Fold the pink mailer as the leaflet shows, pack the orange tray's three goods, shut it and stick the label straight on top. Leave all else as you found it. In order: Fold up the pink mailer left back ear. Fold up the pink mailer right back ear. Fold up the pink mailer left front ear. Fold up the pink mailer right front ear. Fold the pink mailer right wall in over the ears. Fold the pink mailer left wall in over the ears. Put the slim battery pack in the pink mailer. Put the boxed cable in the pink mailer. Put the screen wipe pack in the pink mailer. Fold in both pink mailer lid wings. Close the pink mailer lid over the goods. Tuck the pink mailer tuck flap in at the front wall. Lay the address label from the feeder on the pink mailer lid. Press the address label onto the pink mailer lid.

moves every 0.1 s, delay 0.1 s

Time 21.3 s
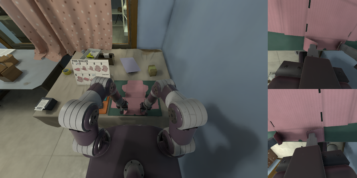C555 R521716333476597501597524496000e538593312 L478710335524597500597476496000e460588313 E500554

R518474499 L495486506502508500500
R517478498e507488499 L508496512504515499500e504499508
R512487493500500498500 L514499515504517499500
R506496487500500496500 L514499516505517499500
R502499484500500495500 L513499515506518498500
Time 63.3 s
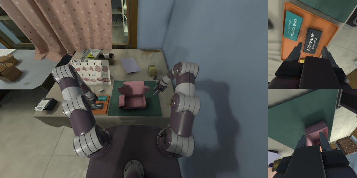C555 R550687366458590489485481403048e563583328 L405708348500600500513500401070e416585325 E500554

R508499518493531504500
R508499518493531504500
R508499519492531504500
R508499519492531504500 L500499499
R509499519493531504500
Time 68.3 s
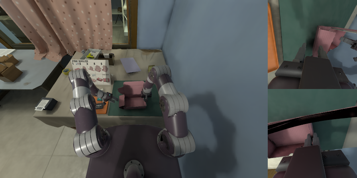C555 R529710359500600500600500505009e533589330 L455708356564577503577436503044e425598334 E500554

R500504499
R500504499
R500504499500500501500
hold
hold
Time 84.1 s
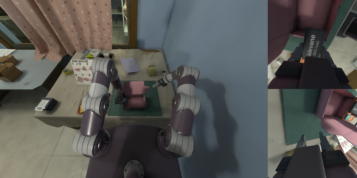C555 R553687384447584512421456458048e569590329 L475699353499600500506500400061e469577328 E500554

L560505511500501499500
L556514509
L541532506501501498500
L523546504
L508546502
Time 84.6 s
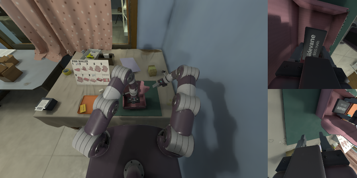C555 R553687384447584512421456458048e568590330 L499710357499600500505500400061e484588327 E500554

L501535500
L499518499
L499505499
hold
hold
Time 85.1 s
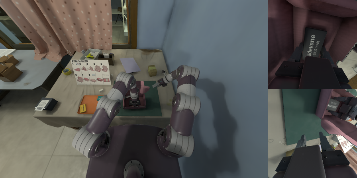C555 R553687384447584512421456458048e568590330 L500722357500600500505500400061e487602330 E500554

hold
hold
hold
L498500500
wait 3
L499500499500500500514
L499500499500500500509
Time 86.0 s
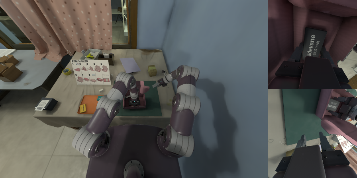C555 R553687384447584512421456458048e568590330 L500723357500600500505500400061e486602331 E500554

hold
hold
L500496499
L500489499
L499473500
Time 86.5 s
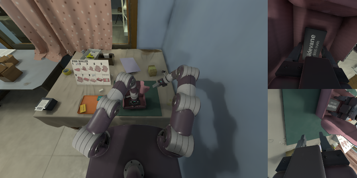C555 R553687384447584512421456458048e568590329 L500722357500600500505500400070e486600330 E500554

L497452500
L484448498500501500504
L462461494
L445479492499502500497
L437492492499503500500
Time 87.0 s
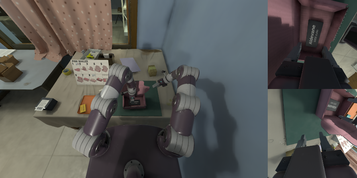C555 R553687384447584512421455458048e568590330 L489701357500600501503501400074e475580327 E500554

L434499493
L432500494500502501500
L432502499500503501500
L435505508
L436508515500502501500
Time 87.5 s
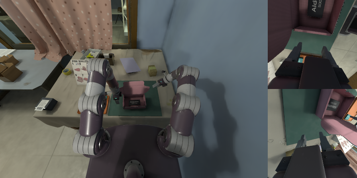C555 R553687384447584512421456458048e569590330 L454701356501600500498500400071e450579331 E500554

L436510521500503501500
L438510522
L439508520501502501500
L446507517501502502500
L456507515501502502500
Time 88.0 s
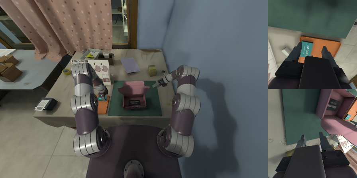C555 R553687384447584512421456458048e569590329 L422706367501600500494500400071e429590332 E500554

L471504510
L487502504
hold
L500499499
L500499499500500500500
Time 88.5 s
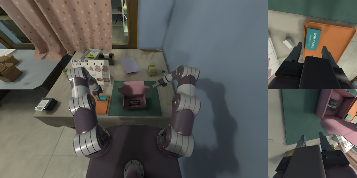C555 R553687384447584512421456458048e569590329 L412708371500600500493500400071e425594333 E500554

hold
hold
L502514500500500500495
L504528500
L503529501
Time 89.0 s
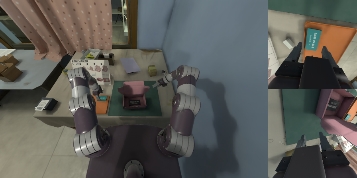C555 R553687384447584512421456458048e569590330 L412711371500600500492500400071e425596333 E500554

L502521500
L501511498
L501503498
L500499496
L500499493
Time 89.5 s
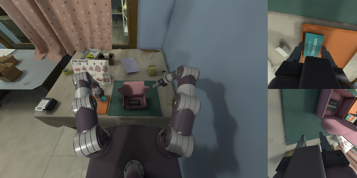C555 R553687384447584512421456458048e569590329 L413721371500600500492500400066e425604335 E500554

L499500492500499500500
L499501493
L500503496
L500504497
L500503498
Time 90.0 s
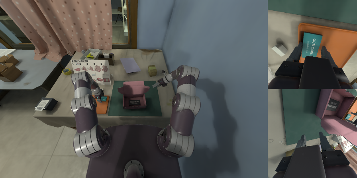C555 R553687384447584512421456458048e569590329 L413722369500600500493500400067e424604335 E500554

hold
hold
hold
L500499499500500500480
hold
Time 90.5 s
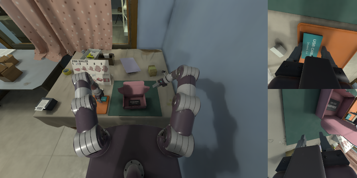C555 R553687384447584512421456458048e569590329 L413722368500600500493500400064e424605335 E500554

hold
hold
L500496499
L500490499500500500490
L500478500
L500462501
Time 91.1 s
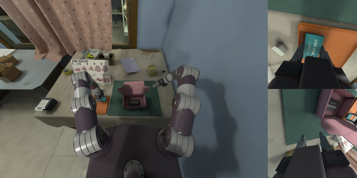C555 R553687384447584512421456458048e569590329 L413720368500600500493500400054e425603334 E500554

L501464500
L501481499
hold
hold
hold
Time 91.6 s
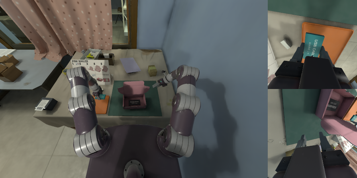C555 R553687384447584512421456458048e569590329 L413709369500600500493500400054e425593332 E500554

L500498499
hold
L501498498
L501498499
hold
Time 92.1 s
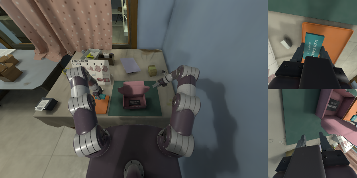C555 R553687384447584512421456458048e569590329 L413708369500600500493500400054e426592332 E500554

hold
hold
L523492486501488500500
L546486473501476500500
L556483469500473500500
L557484471499474499500
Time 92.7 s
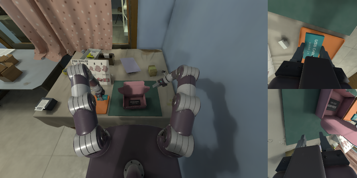C555 R554687384447584512421456458048e569590329 L423706363499600501511501401054e432586331 E500554

L556487479499475499500
L556490486499474499500
L553495494499473499500
L551498499500471499500
L554500504500470499500
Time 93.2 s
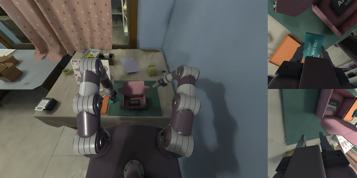C555 R553687384447584512421456458048e569590330 L452700353499600500557501418054e452577329 E500554

L558500507500471499500
L561499508500471499500
L561498507501471499500
L560499506501471498500
L557499507501471498500
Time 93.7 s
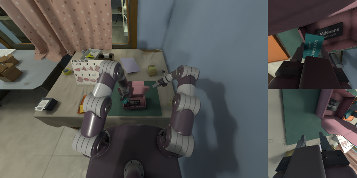C555 R553687384447584512421456458048e568590329 L486700356498600500594502466054e478581326 E500554

L547503506500472499500
L537509504500476499500
L530524504501486499500
L525538504
L515540502
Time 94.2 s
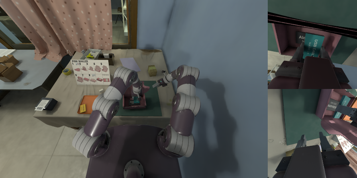C555 R553687384447584512421456458048e568590330 L507705359499600500600501504054e488590325 E500554

L505533499
L500518499
L499505499
hold
hold
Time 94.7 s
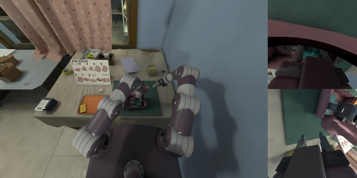C555 R553687384447584512421456458048e568590329 L511720359499600500600501504054e492603327 E500554

hold
hold
L499500500
L498500500
L498500500
hold
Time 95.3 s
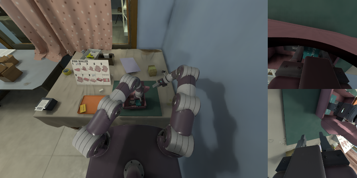C555 R553687384447584512421456458048e568590330 L511720359500600500600500504054e492603327 E500554

hold
L499500499500500500514
L499500499500500500509
hold
hold
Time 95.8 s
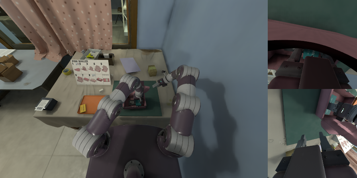C555 R553687384447584512421456458048e568590329 L511720359500600500600500504063e492603327 E500554

L499495499
L500489499
L497475499
L492457498
L478455496500499500504
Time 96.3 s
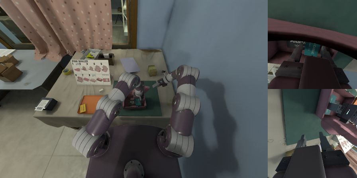C555 R553687384447584512421456458048e568590329 L509709359500600500600500504063e490593325 E500554

L458470494500497500500
L443486494500496500500
L438495494499496500500
L437499493499496501500
L438500492500496501500
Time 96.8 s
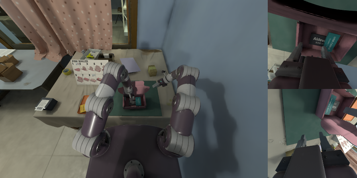C555 R553687384447584512421456458048e569590329 L481701356500600500599500510067e472581327 E500554

L438500490500496501500
L438500489500497501500
L437501489500497501500
L437503490500496501500
L437505491500495501500
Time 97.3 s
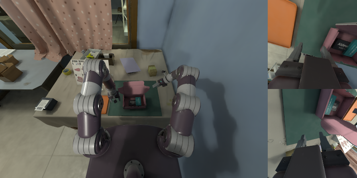C555 R553687384447584512421456458048e569590330 L452702353500600501599499516067e454578329 E500554

L437505490500496501500
L438505490500496501500
L438505491500496501500
L438505491499496501500
L437505491500496501500
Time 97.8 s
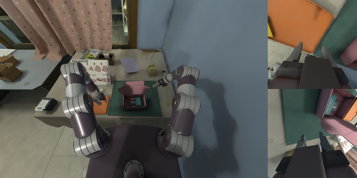C555 R553687384447584512421456458048e569590330 L419705349501600501597499523067e429581327 E500554

L436505491500496501500
L437504491500496501500
R500499499 L438504491500496501500
L439505490500496501500
L445505491500497502500
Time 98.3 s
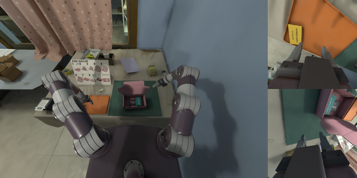C555 R553687384447584512421456458048e569590330 L385708345501600500595499530067e407588319 E500554

L457503493500497502500
L472501495
L488500497
hold
hold
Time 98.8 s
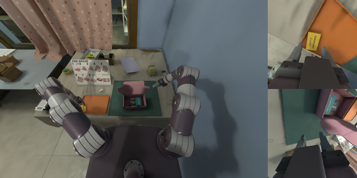C555 R553687384447584512421456458048e569590330 L369709343500600500594500533067e397595314 E500554

L500499499
hold
hold
L501499499
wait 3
L506514493500500500497
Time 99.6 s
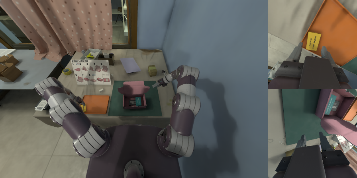C555 R553687384447584512421456458048e569590330 L369709343500600500594500533067e397594314 E500554

L510529489
L508531491
L503523496
L502513498
hold
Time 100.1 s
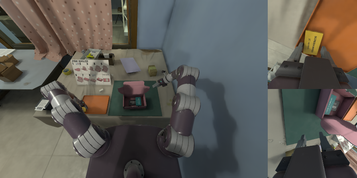C555 R553687384447584512421456458048e569590330 L372722340500600500594500533064e396603315 E500554

hold
hold
L500499500500500500478
L500499500
hold
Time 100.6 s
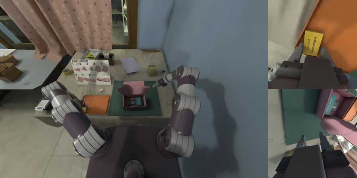C555 R553687384447584512421456458048e569590330 L372722340500600500594500533051e396604316 E500554

L501499499
L501497499
L501492499
L500484499
L501469498
L501459498
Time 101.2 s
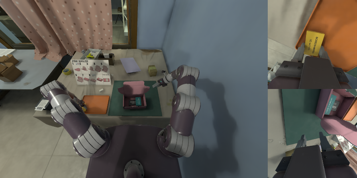C555 R553687384447584512421456458048e569590330 L372718340500600500594500533050e397597314 E500554

L501470498
hold
hold
hold
L527489498500502500500
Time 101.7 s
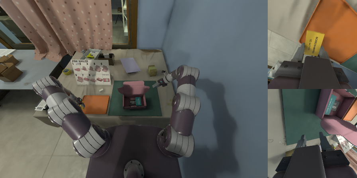C555 R553687384447584512421456458048e569590330 L372708340500600500594500533050e398591313 E500554

L554479496500504500500
L566478497500504500500
L568484499500504499500
L566489504500505499500
L565493509500505499500
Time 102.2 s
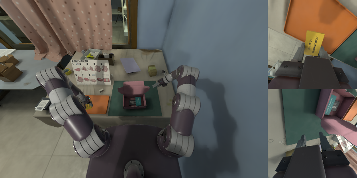C555 R553687384447584512421456458048e569590330 L401700339499600500596501527050e417577318 E500554

L564496509500505498500
L565498509500505498500
L566498511500505499500
L566498513500505499500
L566498514500505499500
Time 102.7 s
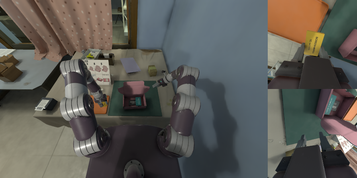C555 R553687384447584512421456458048e569590330 L432698344499600500598501519050e437574324 E500554

L566499514500505499500
L567499513500505499500
L567500513501505498500
L565503512501506498500
L562508511500506499500
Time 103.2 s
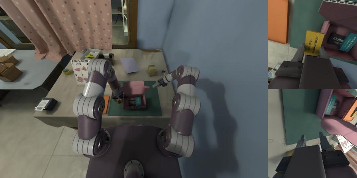C555 R553687384447584512421456458048e569590330 L471699352499600500600501509050e468577325 E500554

L550524509500504499500
L535540507
L519543504
L507536502
L501521500
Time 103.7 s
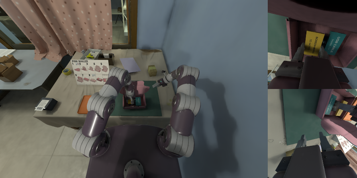C555 R553687384447584512421456458048e568590329 L491713355499600499600501504050e480592328 E500554

hold
hold
hold
L499500499500500500514
L499500500500500500509
